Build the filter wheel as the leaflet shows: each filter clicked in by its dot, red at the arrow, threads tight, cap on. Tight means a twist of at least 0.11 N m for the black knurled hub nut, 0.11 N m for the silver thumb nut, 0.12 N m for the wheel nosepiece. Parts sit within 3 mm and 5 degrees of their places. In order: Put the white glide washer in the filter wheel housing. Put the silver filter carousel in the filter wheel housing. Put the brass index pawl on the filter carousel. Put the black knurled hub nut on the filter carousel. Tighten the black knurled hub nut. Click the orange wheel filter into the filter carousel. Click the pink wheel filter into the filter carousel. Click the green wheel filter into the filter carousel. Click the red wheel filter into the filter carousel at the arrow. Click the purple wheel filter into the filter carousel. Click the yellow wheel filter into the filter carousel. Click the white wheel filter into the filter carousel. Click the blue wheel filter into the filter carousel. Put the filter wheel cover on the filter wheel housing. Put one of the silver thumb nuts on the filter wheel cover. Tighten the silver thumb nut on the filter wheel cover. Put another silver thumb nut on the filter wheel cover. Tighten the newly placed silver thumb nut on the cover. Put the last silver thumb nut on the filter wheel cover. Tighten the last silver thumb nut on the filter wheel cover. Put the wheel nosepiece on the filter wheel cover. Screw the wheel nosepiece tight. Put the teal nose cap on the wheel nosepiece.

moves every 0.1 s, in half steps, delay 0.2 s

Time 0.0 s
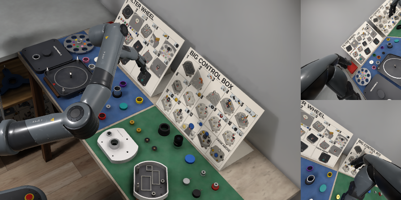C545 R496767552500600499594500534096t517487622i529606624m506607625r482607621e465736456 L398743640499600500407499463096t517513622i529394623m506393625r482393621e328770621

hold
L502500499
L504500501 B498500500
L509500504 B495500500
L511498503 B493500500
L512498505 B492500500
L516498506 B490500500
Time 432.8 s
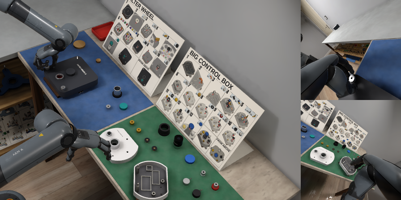C545 R470772451501600499594500534096t517487622i529606623m506607625r482607621e389730377 L407813601502600500599498516028t516475623i526431624m506430624r487460566e354726600

R500500500 L500500500498408499500t501501500e471502514
L498502501500406500500
L497500503500406500500
L496500501499406498500
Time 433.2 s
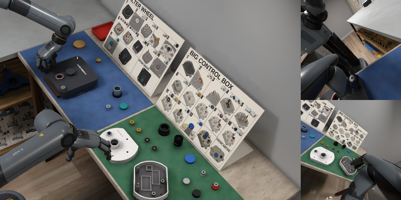C545 R470772451500600499594500534096t517487622i529606623m506607625r482607621e389729377 L408813602501600501570498571028t516475623i526431624m506430624r487460566e351726602

L498500501499408498500
L498498501500408500500
L498498501500406500500
L496500501499406498500
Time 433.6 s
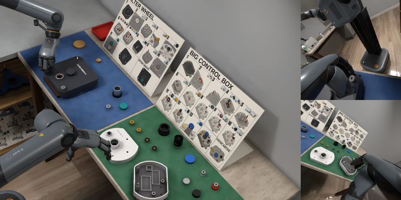C545 R470772452500600499594500534096t517487622i529606623m506607625r482607621e389729377 L407813602501600502507498600029t517476623i526431624m506430624r487460566e337726606

L496500499499408498500
L499502496499408498500
L503500495499412498500
L503498495501416498500
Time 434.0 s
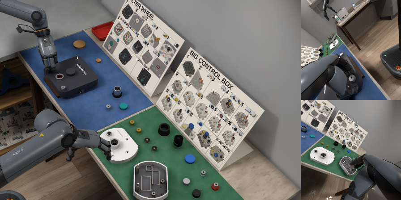C545 R470772452500600499594500534096t517487622i529606623m506607625r482607621e389729377 L406813603499600502440498580029t517476623i526431624m506430624r487460566e314733609

L499498498502420499500e436554487
L499496498502420499500e449562489
L501496498502418499500e467564495
L502498499504414499500e487540499
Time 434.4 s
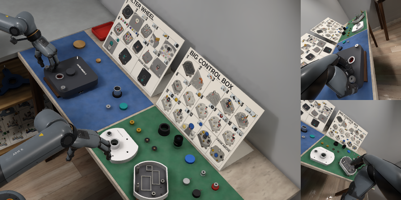C545 R470772451500600499594500534096t517487622i529606623m506607625r482607621e389730377 L406813602498600500404498528029t517476623i526431624m506430624r487460566e297746608

L502500499504416499500e510506506
L502500499502424499500e526476511
L502496501504438499500e536440511
L499500502502456499500e535436505
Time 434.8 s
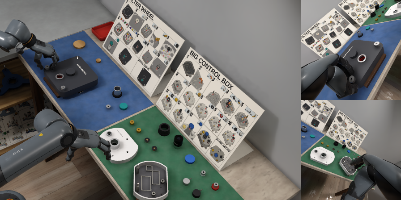C545 R469772452500600499594500534096t517487622i529606623m506607625r482607621e389729377 L406813601498600499406497466029t517476623i526431624m506430624r487460566e294754607

L499502498500474500500e527458501
L500500500500488500500
hold
hold
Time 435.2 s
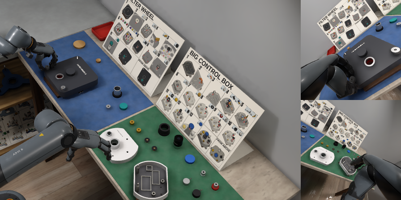C545 R470772451501600499594500534096t517487622i529606623m506607625r482607621e389729377 L406813601499600499423498436029t517476623i526431624m506430624r487460566e301743609

L500500500
Lt500497500i500504500m500504500
Lt500491500i499509500m500510500
Lt500490500i499510500m500510500
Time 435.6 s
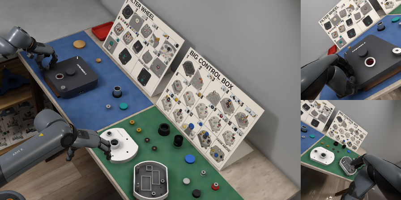C545 R470772452501600499594500534096t517487622i529606623m506607625r482607621e389729377 L406813601498600499424498435029t517476623i526431624m506431624r487460566e302743609

Lt500498500i500501500m500501500
Lt500495499i500501499m500501499r500500498
Lt501490497i500503498m500504497r500500497
L500500500500504500500t501489497i500505499r500500497
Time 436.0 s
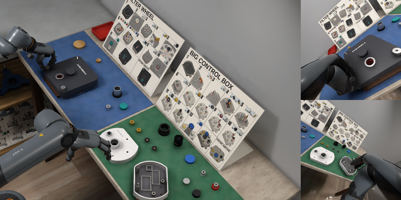C545 R470772452501600499594500534096t517487622i529606623m506607625r482607621e389729377 L406813601498600499424498435016t517470623i525438625m506438625r487460566e302743609

L501500502500514500500t501489497i500505499m500505498r500500497
L499500502500530500500r500500497e474530495
L499500502500546500500r500500497
L501500502500562500500r500500497
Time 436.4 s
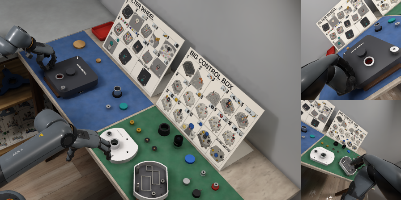C545 R470772451500600499594500534096t517487622i529606623m506607625r482607621e389729377 L406813601498600499420498441012t517468623i525439624m506439623r487460562e301744608

L501500502500574500500
L501500502500582500500m500504499r500499498
L499502504500584500500e507488502
L499502504499584498500e525476508
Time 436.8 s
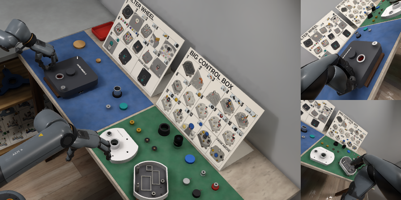C545 R470771451501600499594500534096t517487622i529606623m506607625r482607621e389730377 L406813601498600501401498485012t518468623i525439624m506440624r487460559e294750607

L501502504498582499500t499490497i500506498r500499499
L501502504498582501500
L501502502500586500500
L501500504500588500500e605400498
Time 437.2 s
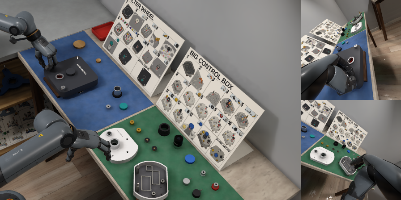C545 R469772451501600499594500534096t517487622i529606623m506607625r482607621e389729377 L406813602499600501411498545012t518467623i525439624m506440624r487458558e298746608

L501498504501588502500e628388481
L502498501501586502500
L504500501498586501500
L504500501498588501500
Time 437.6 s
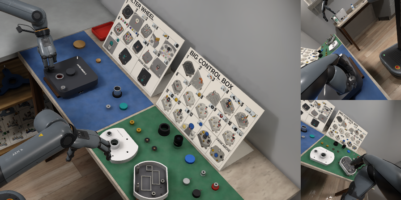C545 R470772451501600499594500534096t517487622i529606623m506607625r482607621e389729377 L406813602500600503456497590011t517466623i525438624m506439624r487458557e319729608

L502500501498588501500
L502500499500588500500
L504500499500588500500
L504500499501588502500
